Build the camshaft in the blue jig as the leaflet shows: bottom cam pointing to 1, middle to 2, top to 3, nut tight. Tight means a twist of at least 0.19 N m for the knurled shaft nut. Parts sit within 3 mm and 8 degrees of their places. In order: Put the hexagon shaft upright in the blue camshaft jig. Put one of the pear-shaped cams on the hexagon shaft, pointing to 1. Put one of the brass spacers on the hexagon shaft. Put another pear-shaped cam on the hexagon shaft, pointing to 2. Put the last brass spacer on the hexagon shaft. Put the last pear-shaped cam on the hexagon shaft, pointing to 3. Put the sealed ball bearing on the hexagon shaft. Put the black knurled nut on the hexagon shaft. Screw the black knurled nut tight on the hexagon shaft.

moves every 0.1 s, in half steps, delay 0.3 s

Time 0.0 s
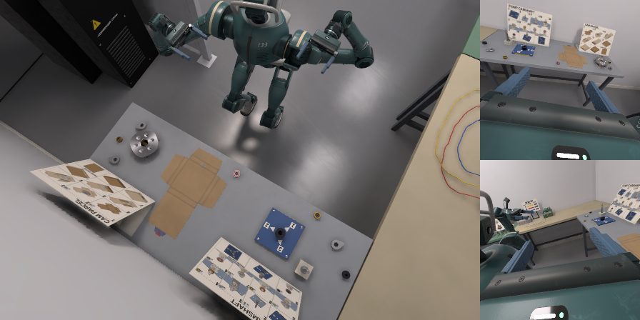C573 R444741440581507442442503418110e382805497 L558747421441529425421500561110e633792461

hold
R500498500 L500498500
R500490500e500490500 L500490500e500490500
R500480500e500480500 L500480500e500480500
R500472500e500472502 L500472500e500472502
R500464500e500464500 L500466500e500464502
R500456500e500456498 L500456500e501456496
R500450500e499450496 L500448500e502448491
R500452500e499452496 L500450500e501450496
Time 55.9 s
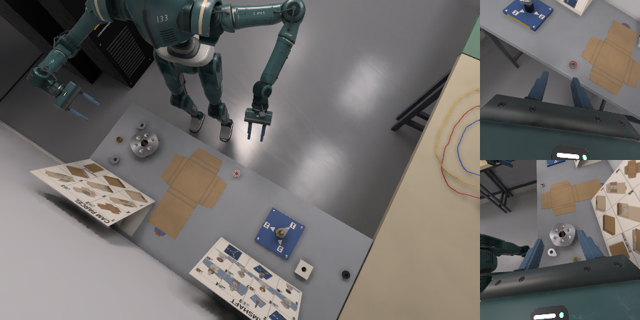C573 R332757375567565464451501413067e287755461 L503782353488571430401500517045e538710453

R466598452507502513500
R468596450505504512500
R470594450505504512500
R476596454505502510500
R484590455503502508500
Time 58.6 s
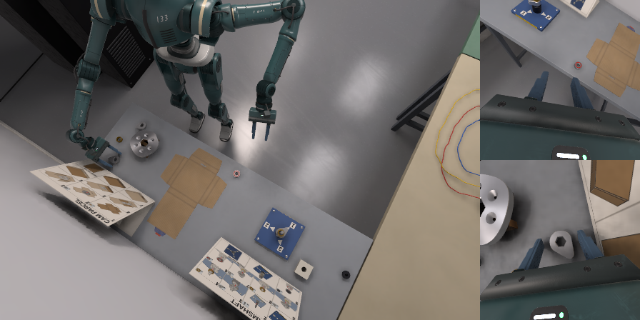C573 R327823344550582471450500413067e315759430 L507781354490571430401500514045e537709454

R498500500500500500460
R500500500500500500460
R502498500500500500460
R500500500500500500490
R498500500500500500490
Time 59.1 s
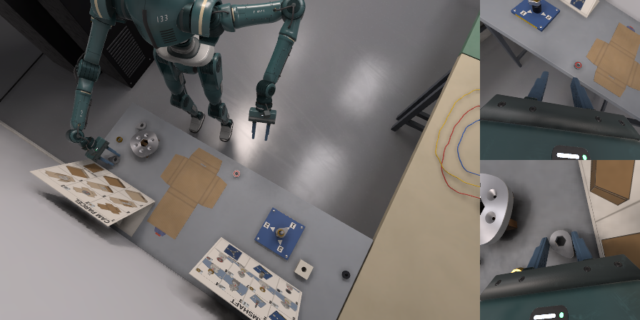C573 R327824344550582471450500413042e315759430 L507781354490571430401500514045e537709454

R498482500500502500490
R498450502500506500500e472510528
R497428512500514500500e456516550
R496420528500520500500e447518564
R495420540500524500500
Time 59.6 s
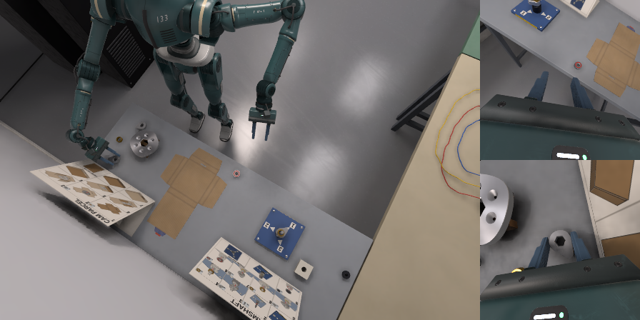C573 R327822344549582471449500414042e314759431 L507781354490571430401500514045e537709454

R496422556500528500500
R497424570500532500500
R498428582500534498500
R497434589500536498500
R497442591500534500500
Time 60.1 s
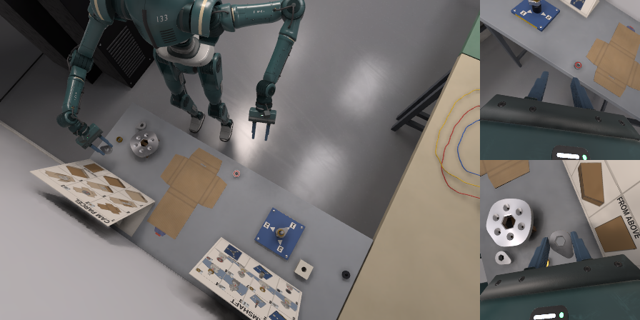C573 R326802353542582462433499425042e300763448 L507781354490571430401500514045e537709454

R497448587500528500500
R497462570500520500500e477484562
R498476550500514500500
R500488526
hold
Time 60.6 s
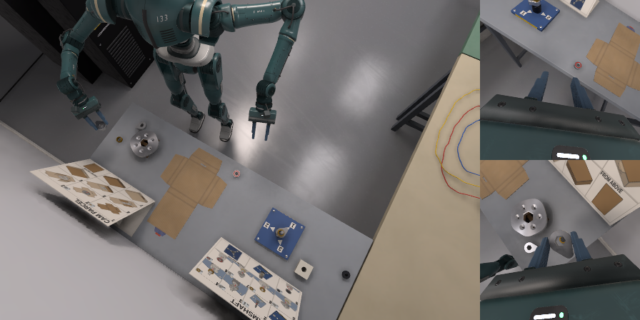C573 R325785376528582450414499450042e287759473 L507781354490571430401500514045e537709454

R500500500502500498500
hold
hold
hold
B500501500
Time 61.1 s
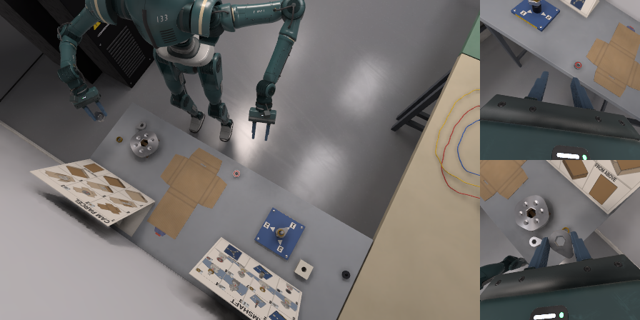C573 R325782383526582449411500455042e285758479 L507781354490571430401500514045e537709454

B501503500
B503506500
B504509500
B504512500
B505515501
B506517501
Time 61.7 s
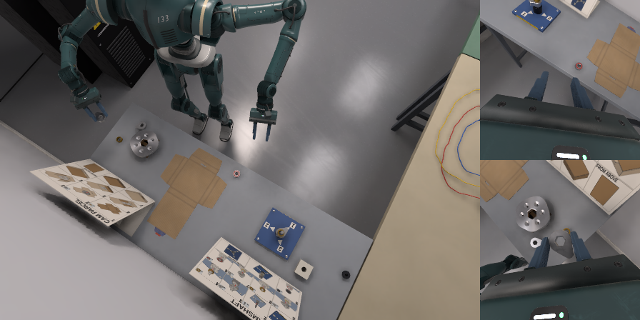C573 R326782382526582449411500455042e286758478 L508781353490571430401500514045e538709454

B507519500
B508521500
B509524501
B510526501
B511528501
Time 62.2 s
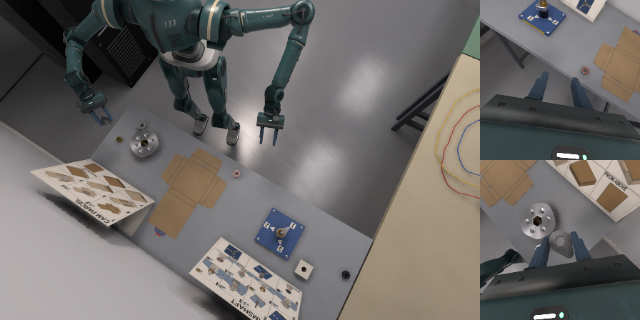C573 R334782376526582449411500455042e293758472 L516781347490571430401500514045e546709448

B511529500
B511531500
B512533501
B513534501
B514535501
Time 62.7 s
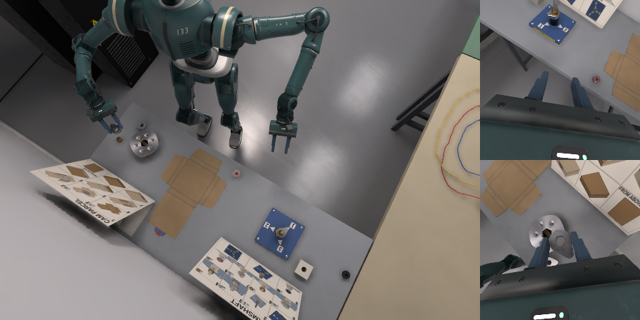C573 R347782366526582449411500455042e305758463 L529781338490571430401500514045e558709439

B514537501
B514538501
B514539501
B515539501
B515540501
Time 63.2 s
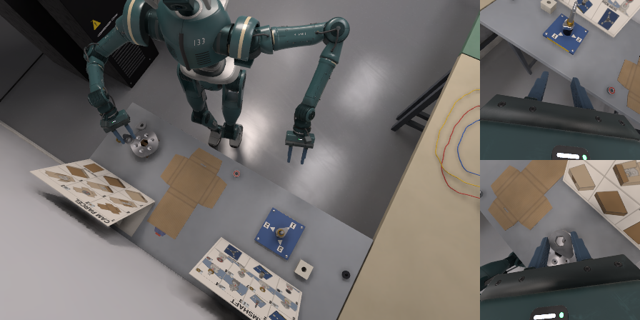C573 R364782354526582449411500455042e321758450 L546781325490571430401500514045e574709428

B515540501
B515540501
B515540501
B514539501
B514539501
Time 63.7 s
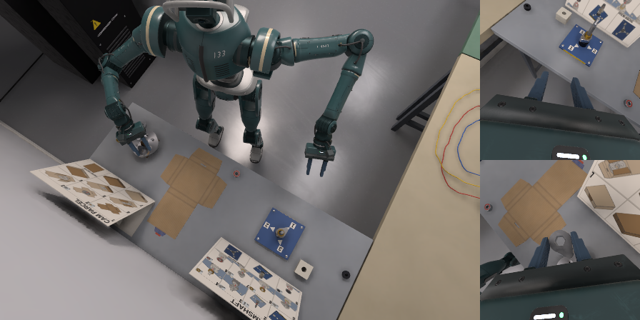C573 R383782339527582449411500454042e340758436 L565781312490571430401500513045e593709414

B514539501
B514538501
B514536501
B514536501
B513534500
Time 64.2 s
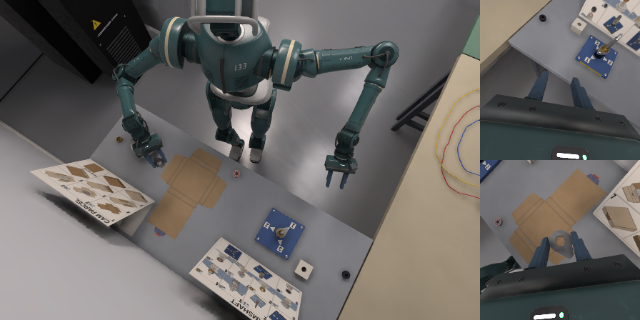C573 R401782326527582449411500454042e358758422 L584781299491571430401500513045e611709401

B512533500
B512532501
B511530501
B511528501
B510526501
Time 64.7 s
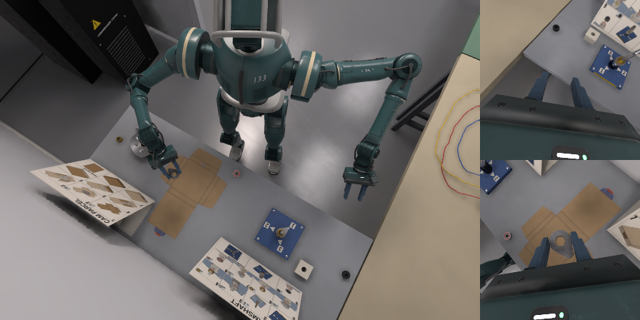C573 R418782313527582449411500454042e374758409 L600781287491571430401500513045e628709389

B509524501
B508522500
B507519500
B506516500
B505514500
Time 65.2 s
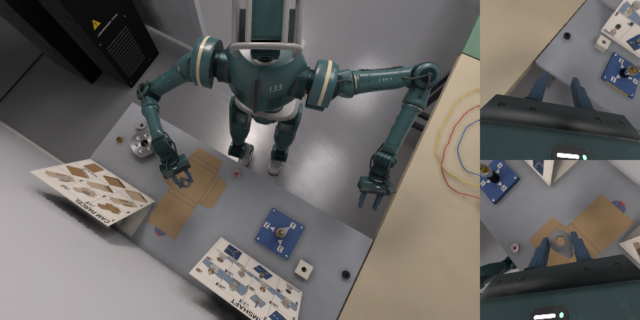C573 R431782304527582450412500453042e387758399 L613781278491571430401500512045e641709380

B504512500
B504510501
B503507501
B502504500
hold
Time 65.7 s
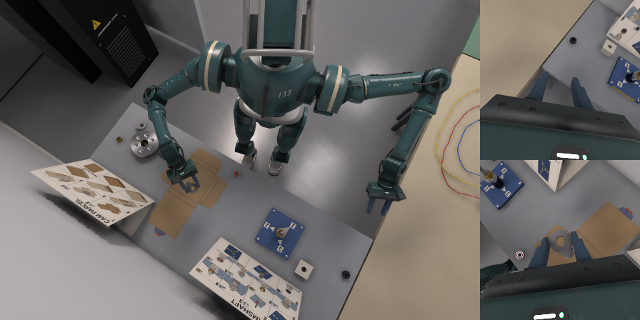C573 R438782299527582450412500453042e395758394 L620781273491571430401500512045e648709375

hold
hold
hold
hold
E494510
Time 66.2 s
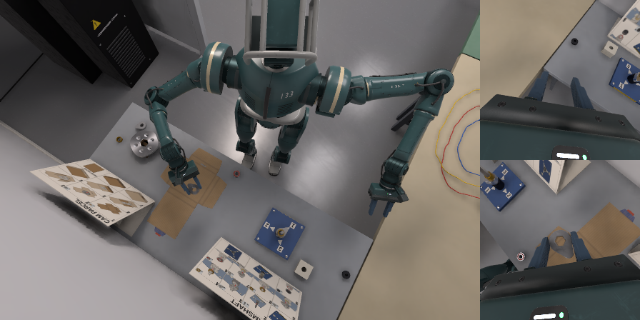C573 R439782298527582450412500453042e397758392 L621781272491571430401500512045e650709374

E479534
E462561
E453576
E459568
hold
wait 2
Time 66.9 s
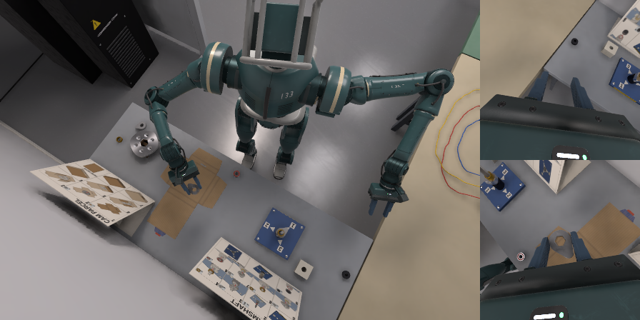C573 R439782298527582450412500453042e397758392 L621781272491571430401500512045e650709374

hold
hold
hold
hold
R529488492
R562476485500498500500
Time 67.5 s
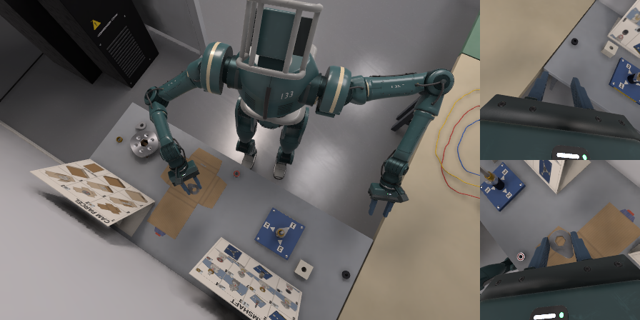C573 R439782298527582450412500453042e397758392 L621781272491571430401500512045e650709374

R589472476
R600476472500496500500
R606484469500496500500
R607490466500496500500
R609496466500496500500
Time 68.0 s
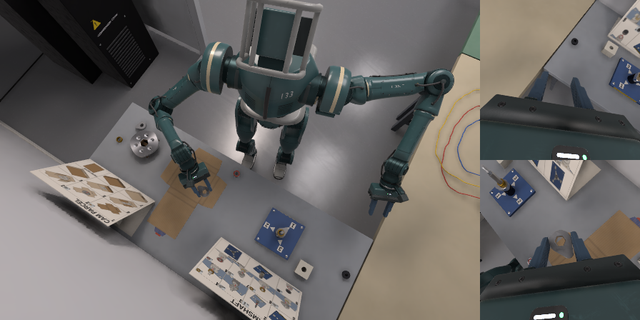C573 R453778294528582450412500452042e401761383 L621781272491571430401500512045e650709374

R608502464498494501500
R606508463
R603512461499496498500e579512441
R603516459499496498500
R600520458500496500500
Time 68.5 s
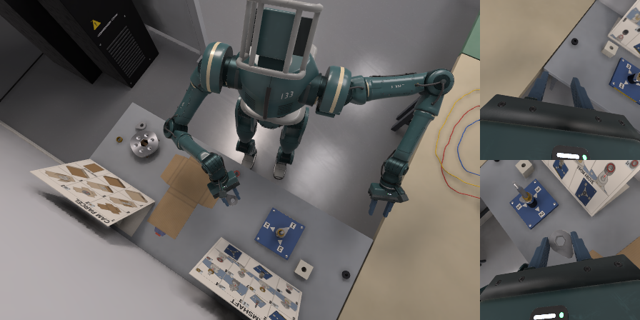C573 R482777285529582451414500448042e417766360 L621781272491571430401500512045e650709374

R599520454498496501500
R597522453500496500500
R592518450499496498500
R584516450499496498500
R565510457
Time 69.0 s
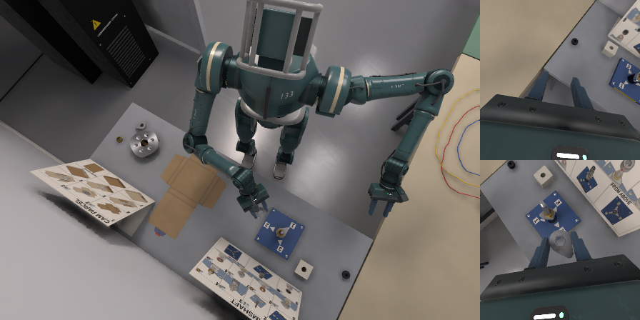C573 R510781273531582452416500445042e438766345 L621781272491571430401500512045e650709374

R547504466498498501500
R524502481
hold
R498500501499500498500
hold
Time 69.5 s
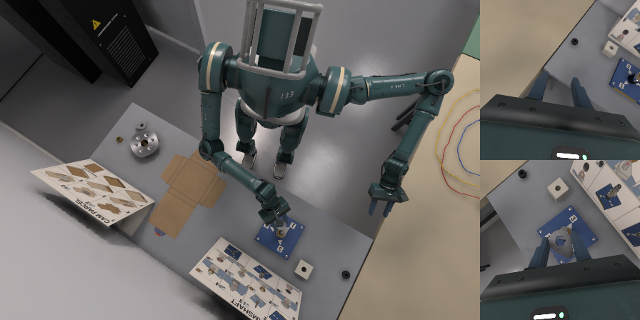C573 R528784262532582453418499443042e456761336 L621781272491571430401500512045e650709374

hold
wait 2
R503502482
R507508467
R507512467e512476484
R506514476e507480488
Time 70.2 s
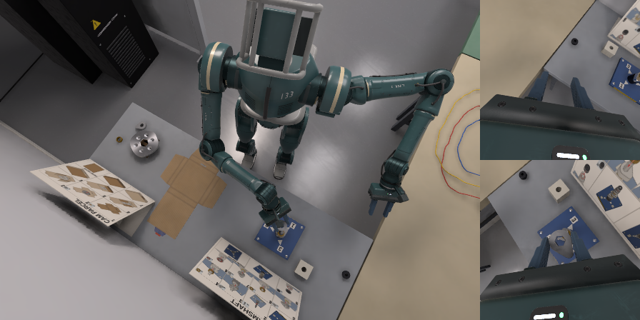C573 R529785262533582453418500443042e457761336 L621781272491571430401500512045e650709374

R501518487
R501520496500498500500
R500524500
R500524500
R498524501
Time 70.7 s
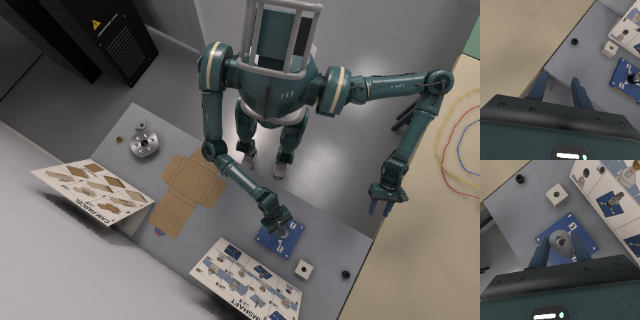C573 R530788255533582453418500443042e460757334 L621781272491571430401500512045e650709373

R500524500
R500530500
R500532500
R500536500
R500536500
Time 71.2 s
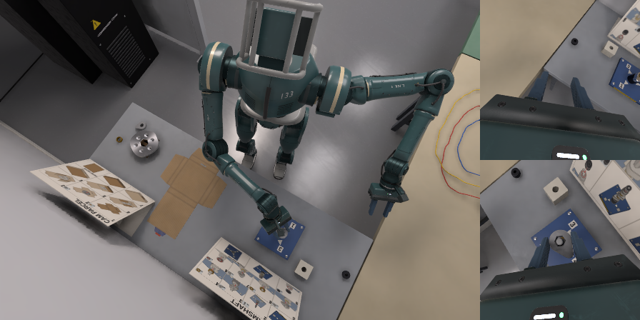C573 R530795255533582453418500442042e461759335 L621781272491571430401500512045e650709373

R500532500
R499524498
R499512498
hold
hold
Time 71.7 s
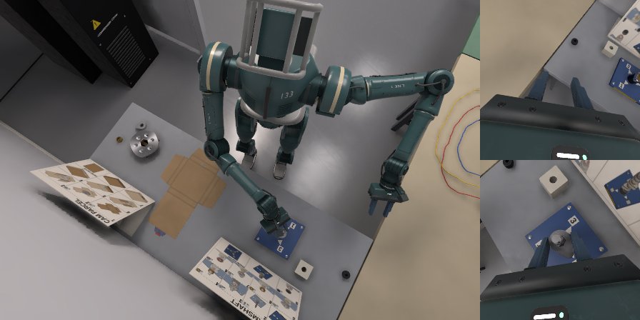C573 R530804255533582453418500442042e462761337 L621781272491571430401500512045e650709373

R499506498500500500517
hold
hold
hold
hold
hold
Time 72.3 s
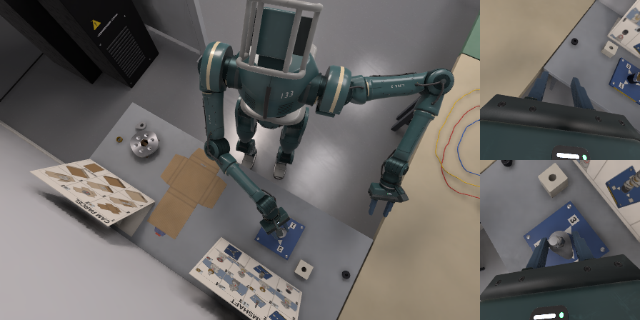C573 R530806255533582453418500442051e462762337 L621781272491571430401500512045e650709373

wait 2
R490472515500500500495
R475446530500502500500
R456440535500504500500
R439448533500506500500
R417460531500508500500e428512524
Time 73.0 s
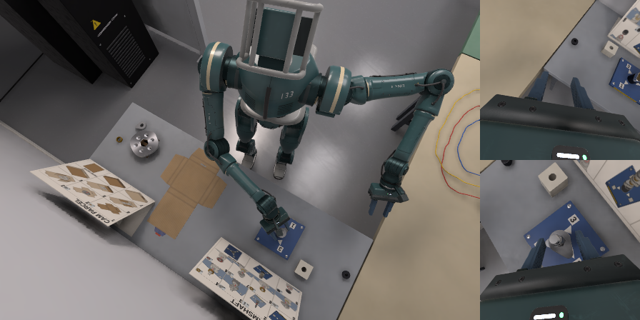C573 R529804256533582453418500442056e460762337 L621781272491571430401500512045e650709373

R402472527500510500500e424512531
R391482526500510500500e419510537
R389488526502510499500
R390492528502510501500
R390494528501512502500
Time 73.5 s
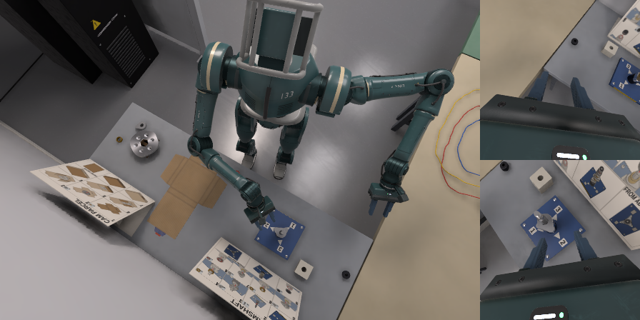C573 R511791265530582451415500447054e442765343 L621781272491571430401500512045e650709373

R388496531500512500500
R391498532500512500500
R393500534500512500500
R394500537500512500500
R395500539500512500500
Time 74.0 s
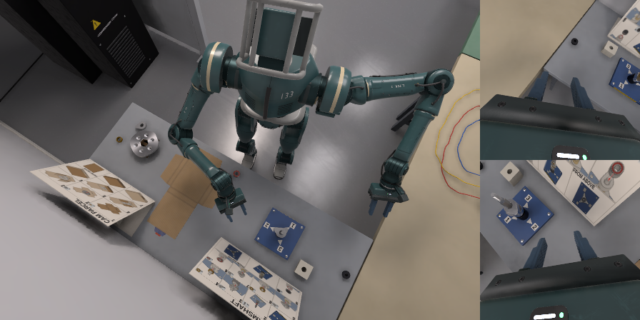C573 R481789272525582448410500456054e420765356 L621781272491571430401500512045e650709374

R395502541500514500500
R398502543502514499500
R396502545502512499500
R397502547500512500500
R399502549500514500500
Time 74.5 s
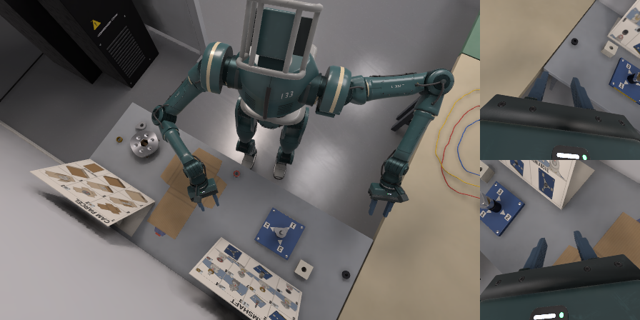C573 R452789283519582445405500467054e403761375 L621781272491571430401500512045e650709374

R400504552501514502500
R403504554501514502500
R403504556500514500500
R404504558500512500500
R407504561500512500500
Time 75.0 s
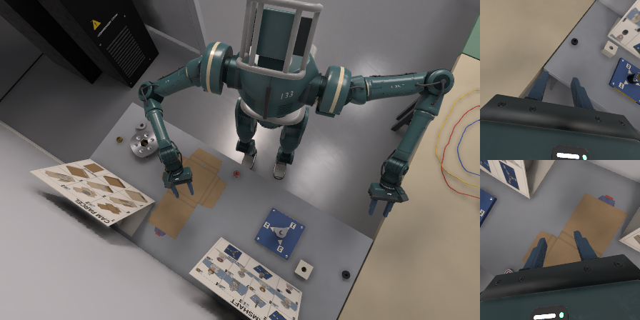C573 R424790296512582444402500479054e392750397 L621781272491571430401500512045e650709374

R412504557500512500500
R446502536498508501500
R480500512
hold
hold
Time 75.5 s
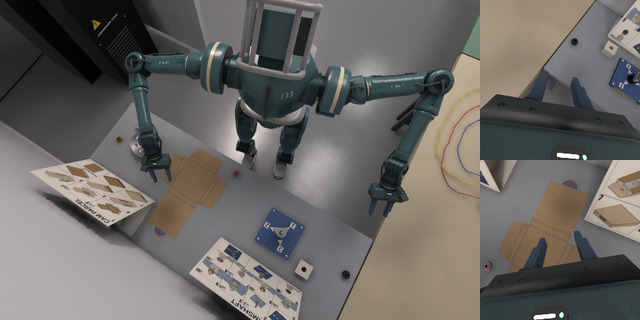C573 R399791311505582443400500491054e387727415 L621781272491570430401500512045e650709374

R464504529502506499500
R427506558502510499500
R411506570501512502500
R412506572498512501500
R414506573500514500500
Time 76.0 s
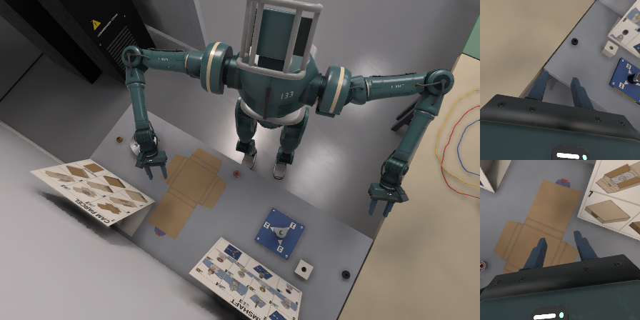C573 R394792315504582443400500494054e387720417 L621781272491571430401500512045e650709374

R415506575500514500500
R420508580500512500500
R423508581500512500500
R425510581500512500500
R425514583500512500500
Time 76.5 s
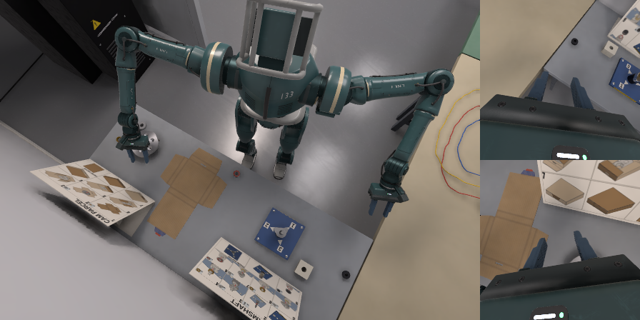C573 R370794335496582443400500507054e390701422 L621781272491571430401500512045e650709374

R428516586500510500500
R431518588500510500500
R431520588500510500500
R434524585500510500500
R440534577500510500500
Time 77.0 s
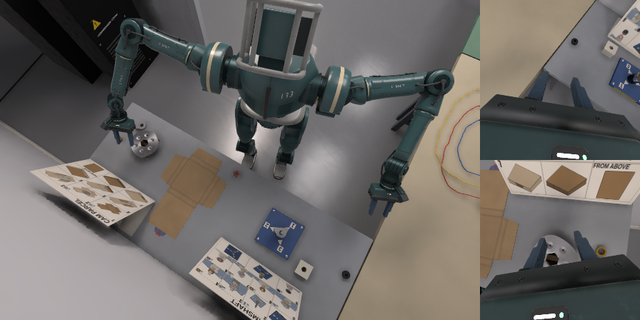C573 R349797357490582443402500518054e393704432 L621781272491571430401500512045e650709374

R447542562501508502500
R461544533501506502500
R477538508
R489522499502504499500
R498508499
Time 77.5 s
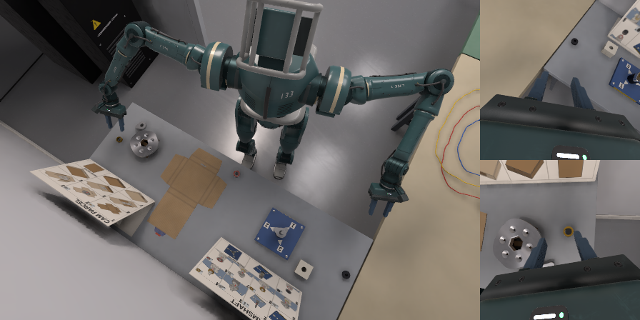C573 R332805378485582444404500527054e392711434 L621781272491571430401500512045e650709374

hold
hold
hold
hold
hold
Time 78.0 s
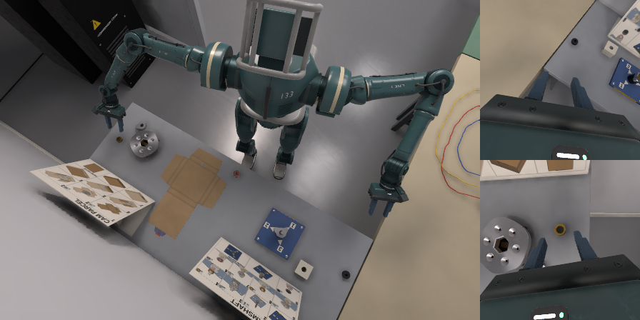C573 R329810379484582445404500529054e391715430 L621781272491571430401500512045e650709374

R497520490
R497542480
R494546472
R493540475
R494534479499500502500
R495528481
